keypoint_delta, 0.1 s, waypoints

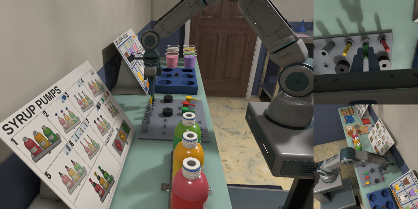R -24 389 903, 0 100 0, 10 0 99, 9. Camera 1265, 0 45 89, 100 0 0

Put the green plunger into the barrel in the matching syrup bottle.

R510430481501500507499500489
